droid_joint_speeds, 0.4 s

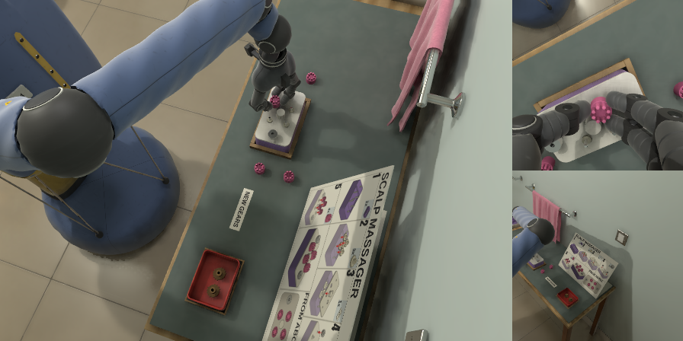R joints 120 -7 -108 93 -66 30 121, 642 281 97, -1 0 -100, 34 94 0, 16, tips 0 -19 176, 15 19 177, -15 19 177. Torso joints 479. Camera 942 -239 1114, -23 30 -93, 87 48 -5

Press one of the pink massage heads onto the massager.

[-0.01, 0.00, -0.01, 0.00, 0.00, -0.01, 0.00, 1.00, 0.000, 0.000, 0.000, 0.000, 0.000, 0.000, 0.000, 0.000, 0.000, 0.000]
